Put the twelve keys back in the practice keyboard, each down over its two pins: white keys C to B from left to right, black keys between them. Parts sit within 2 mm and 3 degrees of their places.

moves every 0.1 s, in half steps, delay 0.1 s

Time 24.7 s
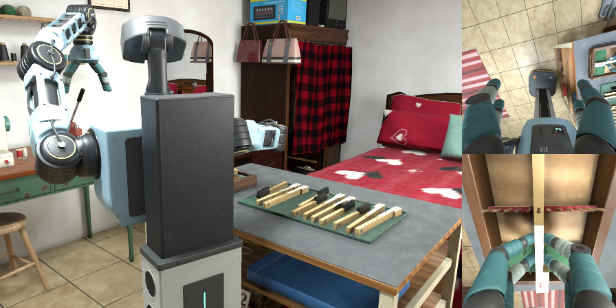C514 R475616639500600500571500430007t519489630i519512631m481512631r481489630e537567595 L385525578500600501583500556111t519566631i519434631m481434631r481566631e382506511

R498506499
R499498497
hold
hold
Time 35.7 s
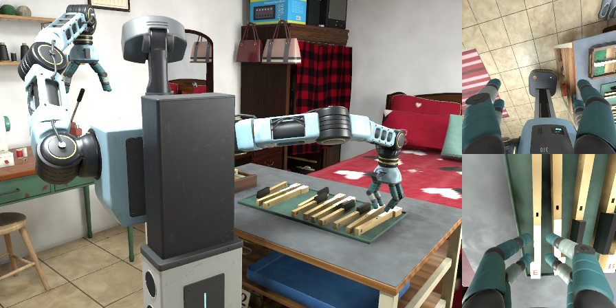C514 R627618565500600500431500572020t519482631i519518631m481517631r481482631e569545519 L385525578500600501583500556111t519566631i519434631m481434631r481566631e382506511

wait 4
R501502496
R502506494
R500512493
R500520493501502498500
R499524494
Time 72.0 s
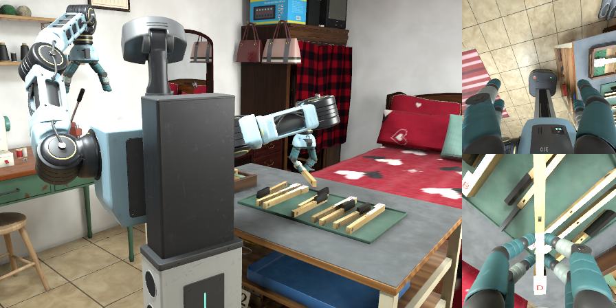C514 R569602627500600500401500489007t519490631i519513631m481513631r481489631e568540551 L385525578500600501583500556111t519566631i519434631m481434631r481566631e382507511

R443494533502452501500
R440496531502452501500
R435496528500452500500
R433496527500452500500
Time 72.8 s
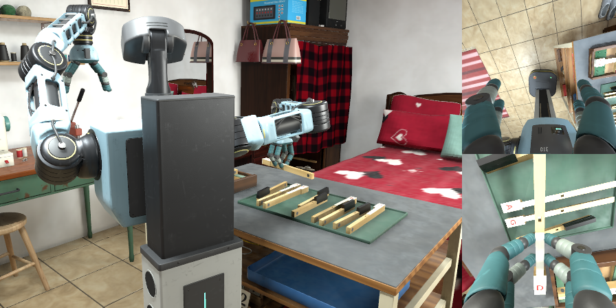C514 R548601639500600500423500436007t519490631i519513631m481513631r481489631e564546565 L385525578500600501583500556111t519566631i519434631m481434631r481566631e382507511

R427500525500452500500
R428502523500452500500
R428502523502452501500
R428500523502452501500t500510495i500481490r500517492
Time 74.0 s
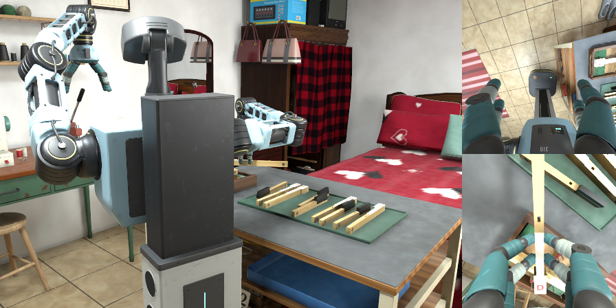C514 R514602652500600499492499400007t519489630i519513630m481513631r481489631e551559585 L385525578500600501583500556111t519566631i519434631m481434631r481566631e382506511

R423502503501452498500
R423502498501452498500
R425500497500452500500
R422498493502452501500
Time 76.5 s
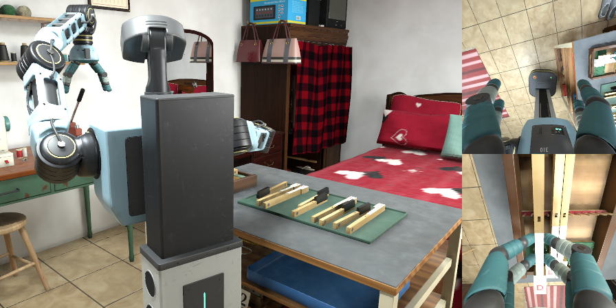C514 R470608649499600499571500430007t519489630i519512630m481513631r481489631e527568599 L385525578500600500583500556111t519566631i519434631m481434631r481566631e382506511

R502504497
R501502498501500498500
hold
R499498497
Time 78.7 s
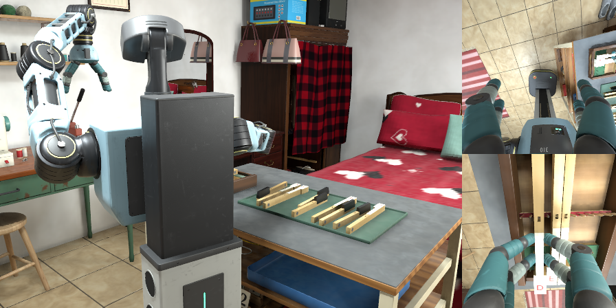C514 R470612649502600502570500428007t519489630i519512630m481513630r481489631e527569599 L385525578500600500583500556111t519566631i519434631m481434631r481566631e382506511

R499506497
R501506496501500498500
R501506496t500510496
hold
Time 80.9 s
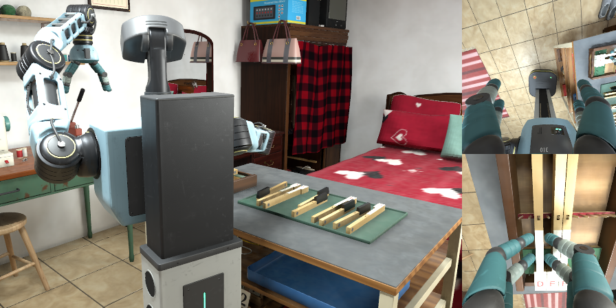C514 R470614649503600503570500429015t519485631i519516630m481516630r481485631e527570599 L385525578500600501583500556111t519566631i519434631m481434631r481566631e382506511

R499494497t500498500i500501500m500502500r500497500
R501492498499500502500m500501500r500497500
R501488498t500498500i500502500m500501500
R501482498498500503500i500502500
R501478496498500503500m500501501
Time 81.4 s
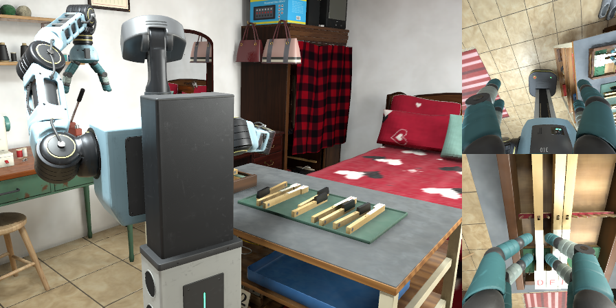C514 R470613649503600502570500429017t519483631i519516630m481517630r481482631e527570599 L385525578500600500583500556111t519566631i519434631m481434631r481566631e382506511

R501476496496500502500i500501501
R501478496496500502500
R501482496t500499500
R498488496
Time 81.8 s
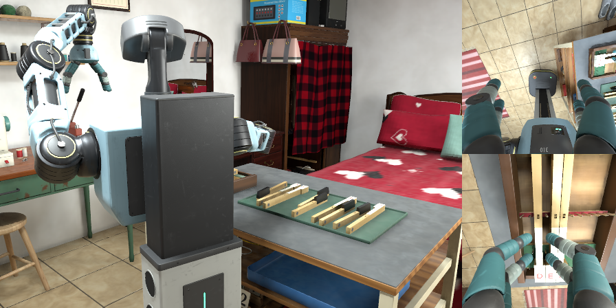C514 R470609649501600500570499429020t519482631i519518631m481518631r481482631e527569599 L385525578500600500583500556111t519566631i519434631m481434631r481566631e382506511

hold
hold
hold
hold
hold
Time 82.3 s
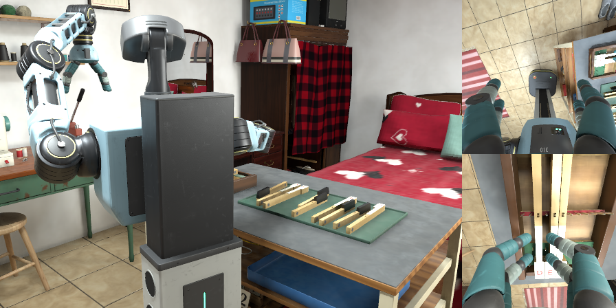C514 R470608648501600500570499429021t519481631i519518631m481518631r481482631e526568599 L385525578500600500583500556111t519566631i519434631m481434631r481566631e382506511

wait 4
R507492497500502500500
R516484501500506500500
R531478504500510500500
R545474509500514500500
R562476509500522500500
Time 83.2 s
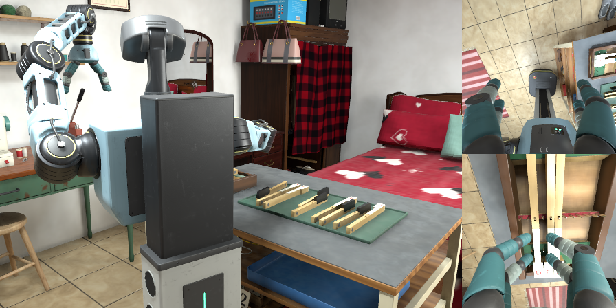C514 R474606649500600499567499426021t519481631i519518631m481518631r481482631e529567599 L385525578500600500583500556111t519566631i519434631m481434631r481566631e382506511

R578478510500530500500
R593484513500538500500
R597488514500540500500
R572492511500530500500
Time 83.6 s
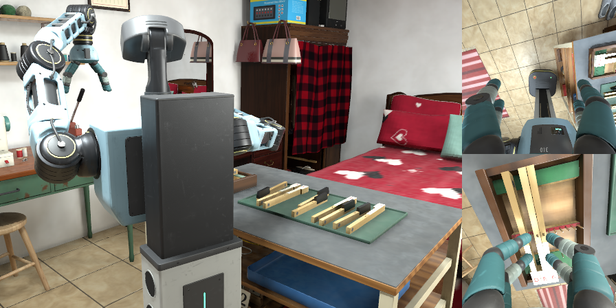C514 R486603652500600499554499416021t519481631i519518631m481518631r481482631e534565596 L385525578500600500583500556111t519566631i519434631m481434631r481566631e382506511

R541496504e513510492
R514498500501506498500e496524499
R506498499501504498500t500501500e489532502
R530498499501514498500
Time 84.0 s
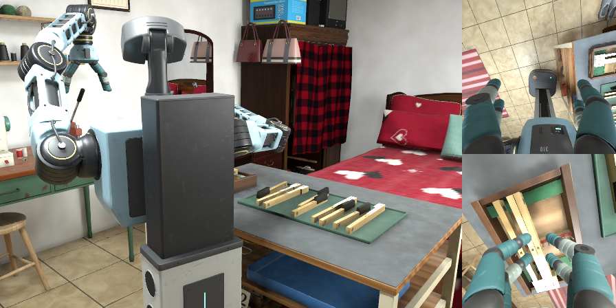C514 R493603653500600499545500411021t519481631i519518631m481518631r481482631e539566594 L385525578500600501583500556111t519566631i519434631m481434631r481566631e382507511

R563498500500528500500
R592496498500540500500
R601494494500546500500
R600494489500548500500
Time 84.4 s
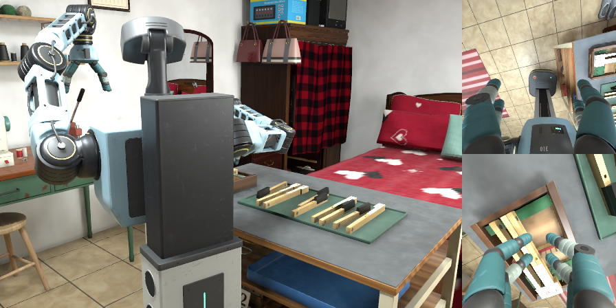C514 R505602653500600500528500404020t519482631i519518631m481518631r481482631e545565590 L385525578500600501583500556111t519566631i519434631m481434631r481566631e382507511

R594496487501548498500
R591494480501548498500
R589492476499548497500
R589492469500548500500
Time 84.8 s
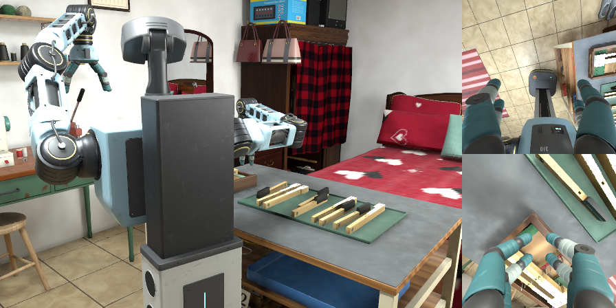C514 R521602651500600500500500400020t519482631i519518631m481518631r481482631e554558582 L385525578500600500583500556111t519566631i519434631m481434631r481566631e382507511

R585494464500548500500
R586494457500548500500
R583494453500546500500
R583492450500546500500
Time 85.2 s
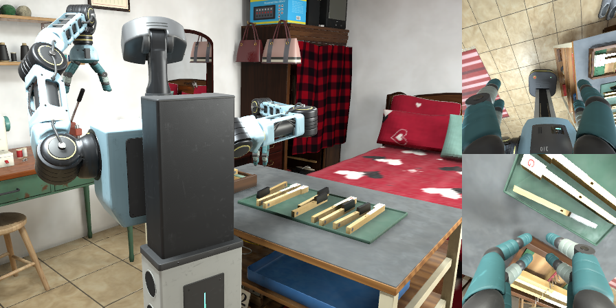C514 R533602646500600500476500403020t519482631i519518631m481518631r481482631e559550575 L385525578500600500583500556111t519566631i519434631m481434631r481566631e382507511

R580492451500546500500
R582492452498548499500
R585492451498548499500
R588494449498548499500
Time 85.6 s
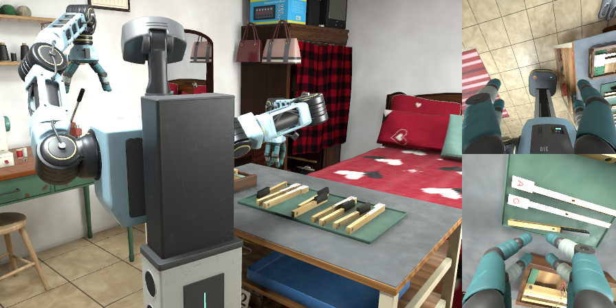C514 R549601637500600500449500414020t519482631i519518631m481518631r481482631e564538563 L385525578500600500583500556111t519566631i519434631m481434631r481566631e382507511

R590498448500548500500
R585500447500548500500
R582500445500548500500
R579502445498548499500
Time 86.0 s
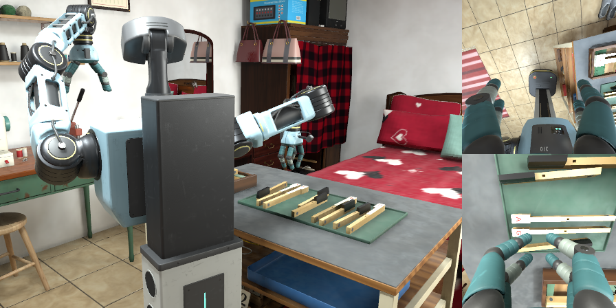C514 R561601630500600500429500429020t519482631i519518631m481518631r481482631e565534556 L385525578500600500583500556111t519566631i519434631m481434631r481566631e382507511

R578502447500548500500
R577502449500546500500
R575502447501546498500
R570502441498548499500e502492462
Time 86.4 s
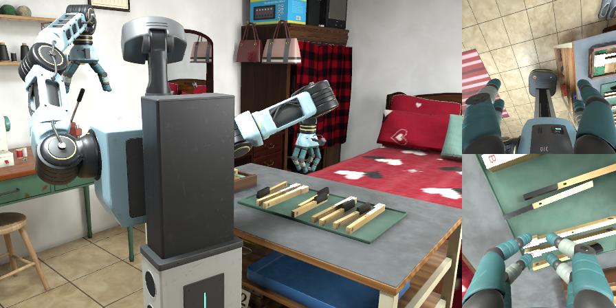C514 R574601622499600500413500451020t519482631i519518631m481518631r481482631e565530548 L385525578500600500583500556111t519566631i519434631m481434631r481566631e382507511

R566502436498548499500
R559502432498548499500
R556506427500548500500
R550506420500548500500
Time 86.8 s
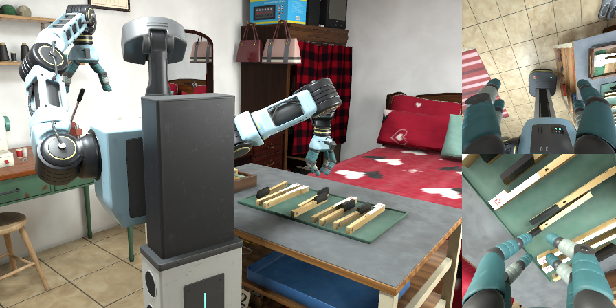C514 R586602610500600500402500479020t519482631i519518631m481518631r481482631e565528539 L385525578500600500583500556111t519566631i519434631m481434631r481566631e382507511

R548506416500548500500
R545506410498546499500e493486444
R544506409498546499500
R535506422498538499500
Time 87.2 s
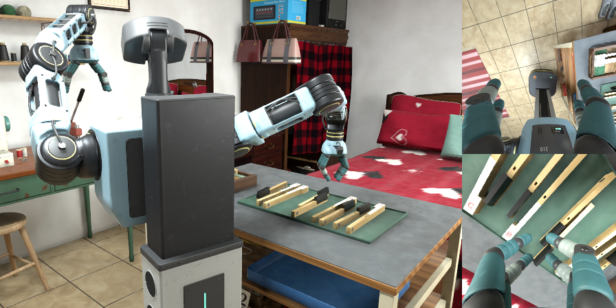C514 R594604597500600500400500506020t519482631i519518631m481518631r481482631e564525530 L385525578500600500583500556111t519566631i519434631m481434631r481566631e382507511

R521504442500528500500
R501506457498514506500e471450514
R498506464498512506500e436398582
R509502465500514500500e413382627
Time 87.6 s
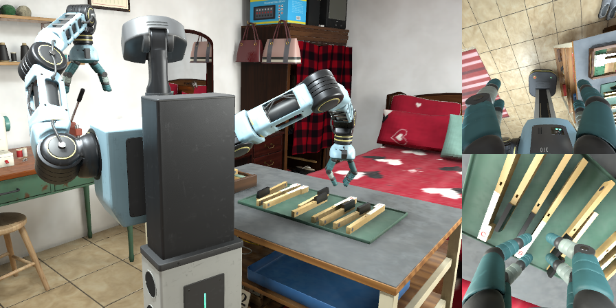C514 R596605588497600500402497519020t519482631i519518631m481518631r481482631e560518530 L385525578500600501583500556111t519566631i519434631m481434631r481566631e382507511

R520496468501518496500e416408625
R526498459500520493500e440448594
R529508440501528496500e466478552
R531518419501538498500
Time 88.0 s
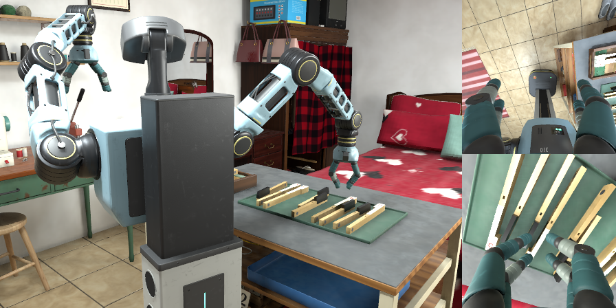C514 R599606582500600500404500530020t519482631i519518631m481518631r481482631e548506547 L385525579500600501583500556111t519566631i519434631m481434631r481566631e382506511

R533522403501544498500
R528526400500546500500
R518532403498540499500e508506498
R511538413500534500500e509510511
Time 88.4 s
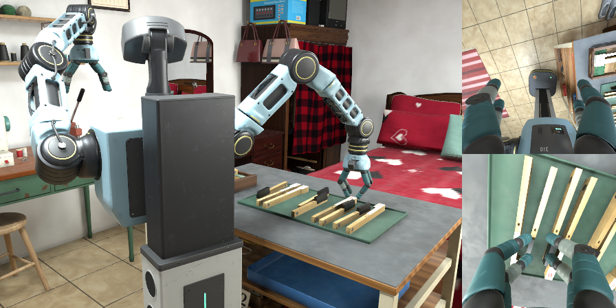C514 R604610567500600501415500552020t519482631i519518631m481518631r481482631e549506545 L385525578500600501583500556111t519566631i519434631m481434631r481566631e382507511

R508538425498526499500e510512521
R506536441498522499500e511516520
R506530453498516499500
R504524466498512499500e511514512
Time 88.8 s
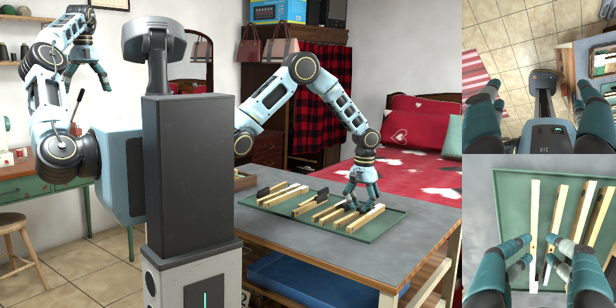C514 R606616556500600500423500564020t519482631i519518631m481518631r481482631e551508547 L385525578500600500583500556111t519566631i519434631m481434631r481566631e382507511

R502514480
hold
hold
R499500497
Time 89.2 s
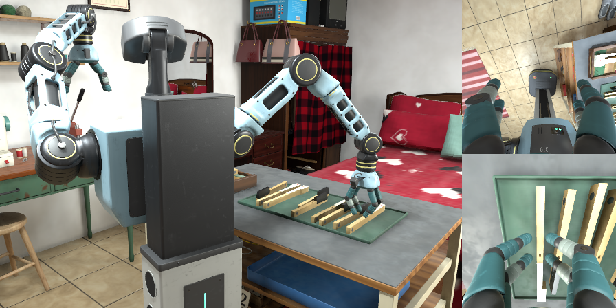C514 R606618554501600500425501566020t519482631i519518631m481518631r481482631e552509548 L385525578500600501583500556111t519566631i519434631m481434631r481566631e382507511

hold
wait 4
R497502498
R496506499502502501500
R494512498
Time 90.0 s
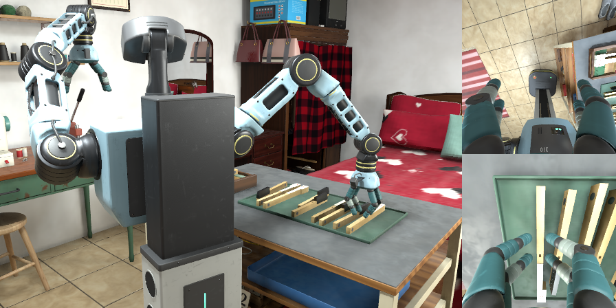C514 R606618554501600500425501566020t519482631i519518631m481518631r481482631e552509548 L385525578500600501583500556111t519566631i519434631m481434631r481566631e382507511

R495516497
R497520498
R498522499
R500522500
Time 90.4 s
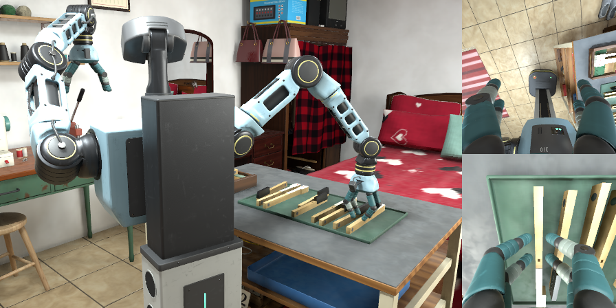C514 R605622554500600500425500566020t519482631i519518631m481518631r481482631e553511548 L385525578500600501583500556111t519566631i519434631m481434631r481566631e382507511

R500520500
R501516498
R499510497
hold
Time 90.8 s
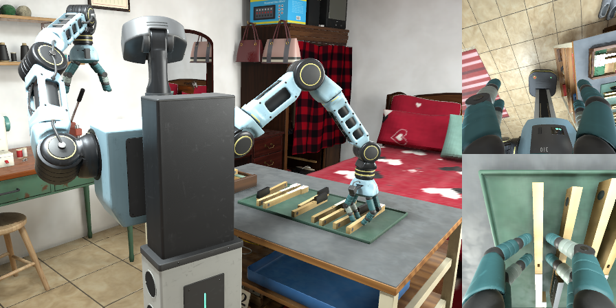C514 R605625554500600500425500566020t519482631i519518631m481518631r481482631e555513549 L385525578500600500583500556111t519566631i519434631m481434631r481566631e382507511

hold
R499500497
Rt500504501i500494500m500494500r500505500
hold
Rt500505500i500494500m500494500r500505500
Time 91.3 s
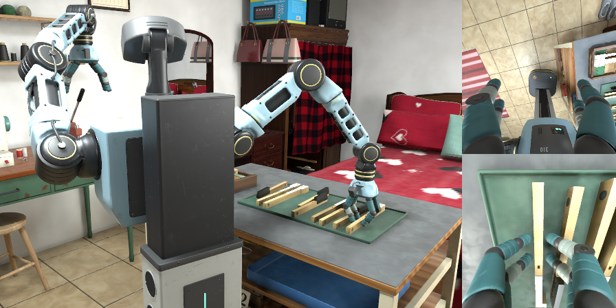C514 R605625554500600500425500566018t519483631i519517631m481517631r481483631e555513549 L385525578500600501583500556111t519566631i519434631m481434631r481566631e382507511

Rt500506500i500494500m500494500r500505500
Rt500502499i500498499m500498499r500502499
Rt500506497i500491496m500491496r500509496
Rt500511495i500483492m500484492r500516493
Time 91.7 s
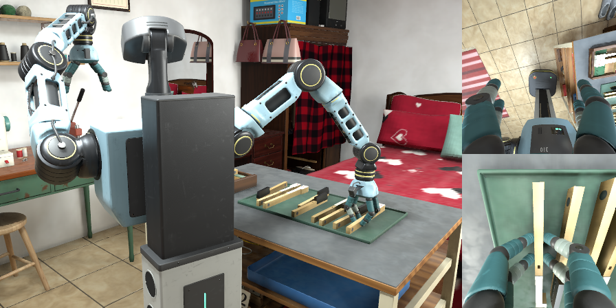C514 R605625554500600500425500566010t519487632i519513632m481513632r481486632e555513549 L385525578500600501583500556111t519566631i519434631m481434631r481566631e382507511

Rt500513494i500479490m500480490r500519491
hold
hold
hold
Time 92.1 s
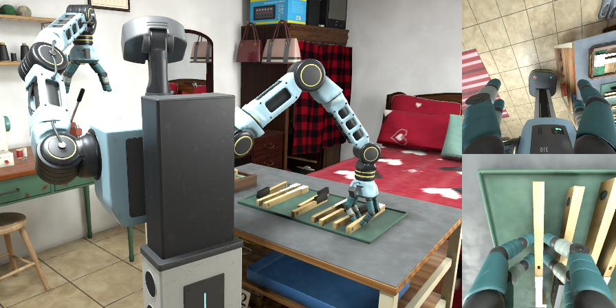C514 R605625554500600500425500566007t519488631i519512631m481512631r481488631e555513549 L385525578500600500583500556111t519566631i519434631m481434631r481566631e382507511

hold
R498496499
R497494498
R497490498
R496486495
R498482496
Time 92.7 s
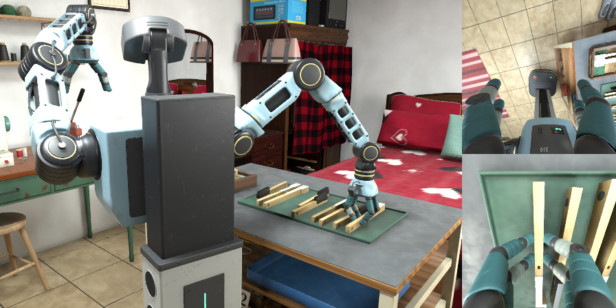C514 R605624554500600500425500566007t519488631i519512631m481512631r481488631e554512549 L385525578500600500583500556111t519566631i519434631m481434631r481566631e382507511

R499478497
R498474499
R498472499
R499470497
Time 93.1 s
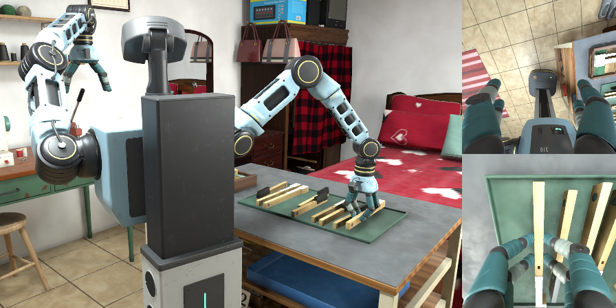C514 R605621554500600500425500566007t519488631i519512631m481512631r481488631e553511549 L385525578500600501583500556111t519566631i519434631m481434631r481566631e382507511

R501468498e484486509
R501462506500498500500
R499456516500492500500
R499454536500482500500
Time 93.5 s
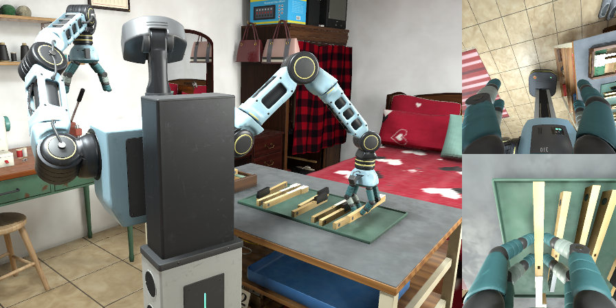C514 R605616554500600500425500566007t519488631i519512631m481512631r481488631e550508549 L385525578500600501583500556111t519566631i519434631m481434631r481566631e382507511

R500454553500474500500
R499460572500466500500
R497466585500458500500
R492472592502454501500
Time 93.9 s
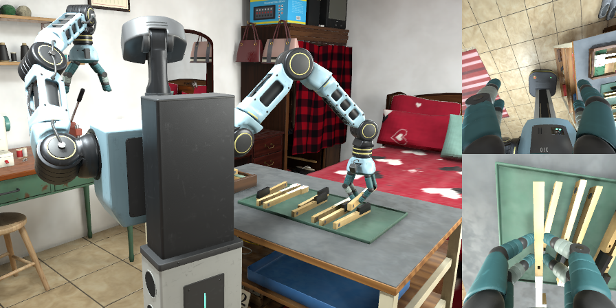C514 R605608566500600499414501551007t519488631i519512631m481512631r481488631e546505553 L385525578500600501583500556111t519566631i519434631m481434631r481566631e382507511

R489476594502452501500
R485478592503454499500
R482478590503454499500
R481480587501452498500
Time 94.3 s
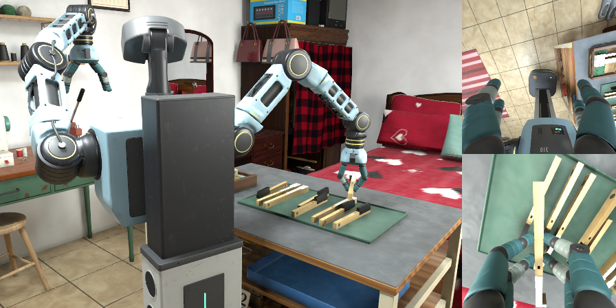C514 R603605580500600500405500530007t519488631i519512631m481512631r481488631e545506556 L385525578500600501583500556111t519566631i519434631m481434631r481566631e382506511

R478482585500452500500
R476484583500452500500
R476486581502454501500
R472488580502454501500
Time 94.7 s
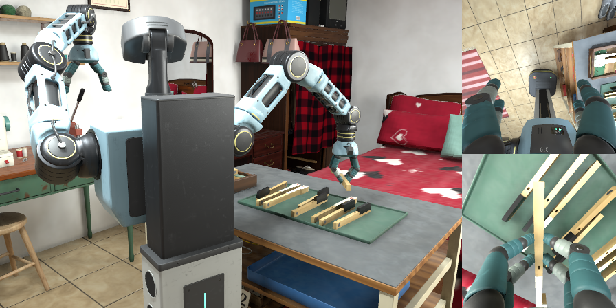C514 R599602596501600499400501499007t519488631i519512631m481512631r481488631e544507560 L385525578500600501583500556111t519566631i519434631m481434631r481566631e382506511

R467492577502454501500
R462494573503452499500
R457496570503452499500
R456496567503452499500
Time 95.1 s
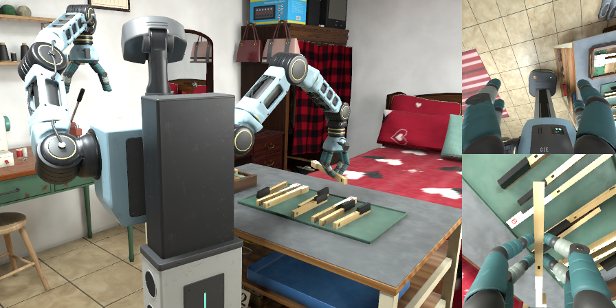C514 R594601607500600499403500476007t519488631i519512631m481511631r481488631e544508563 L385525578500600501583500556111t519566631i519434631m481434631r481566631e382506511

R453498565502454501500
R450500565502454501500
R445500566500454500500
R440498566502452501500
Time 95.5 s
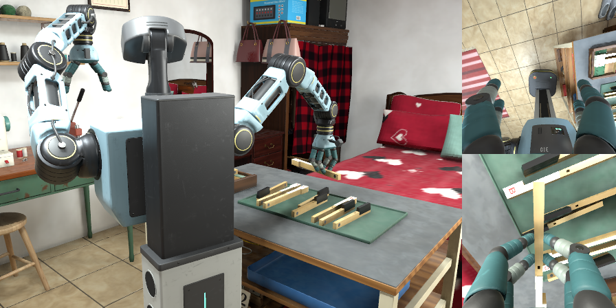C514 R586601618500600500413500451007t519488631i519512631m481511631r481488631e543509566 L385525578500600501583500556111t519566631i519434631m481434631r481566631e382506511

R437498563500452500500
R434498564502452501500
R432496567502454501500
R426496568502454501500
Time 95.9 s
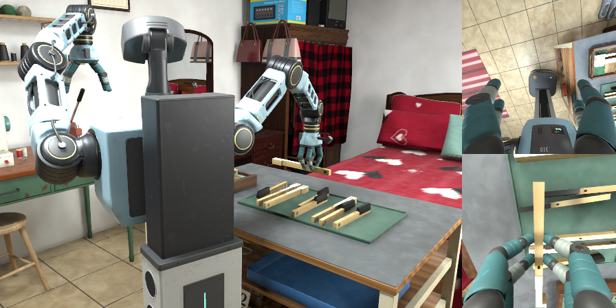C514 R576601630501600499430500429007t519488631i519512631m481511631r481488631e542511570 L385525578500600501583500556111t519566631i519434631m481434631r481566631e382506511

R421496569502454501500t500511495i500479489
R419496568502454501500
R417496564502452501500
R418496563502452501500
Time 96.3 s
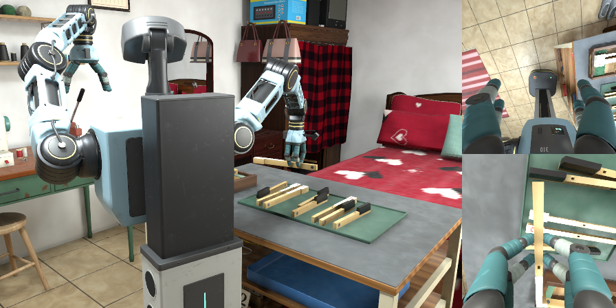C514 R563601642500600499451500413007t519488631i519511631m481511631r481488631e540513575 L385525578500600501583500556111t519566631i519434631m481434631r481566631e382506511

R416498559502452501500
R414500557502454501500e471520538
R409502554502454501500
R408502548502454501500
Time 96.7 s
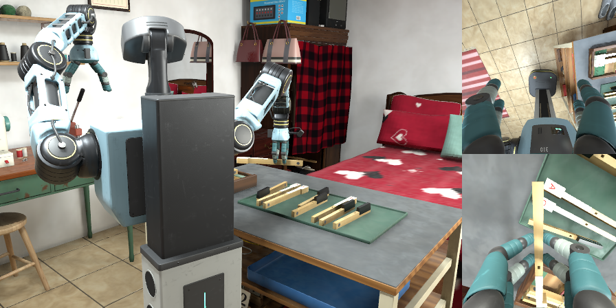C514 R550601652501600499476499403007t519488631i519511631m481511631r481488631e536517581 L385525578500600501583500556111t519566631i519434631m481434631r481566631e382506511

R409502544502452501500
R411498538502452501500
R410496532502454501500
R407496526502454501500
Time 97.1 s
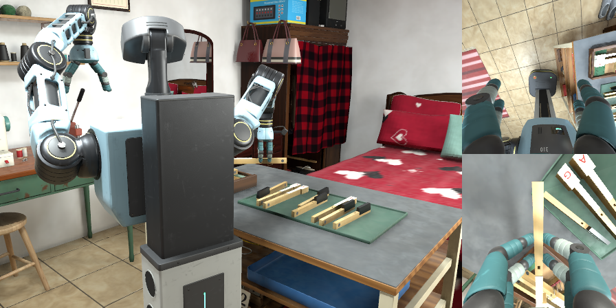C514 R535602660501600499503499400007t519488631i519511631m481511631r481488631e531519587 L385525578500600501583500556111t519566631i519434631m481434631r481566631e382506511

R402496522502454501500
R395498518502452501500e474518523
R391500517501452503500
R389500516501452503500e476526525
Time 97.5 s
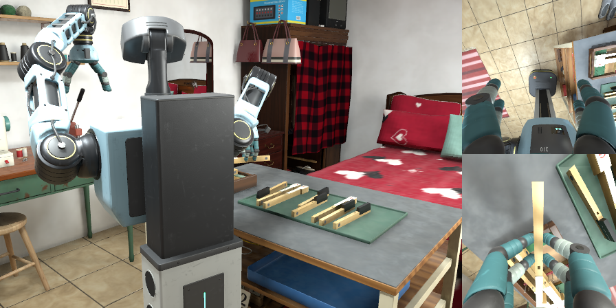C514 R518602664501600500529499404007t519488631i519511631m481511631r481488631e525521591 L385525578500600501583500556111t519566631i519434631m481434631r481566631e382506511

R389498513501454503500e475528526
R391498510502454501500
R391500507502456501500e461526524
R397504504502460501500
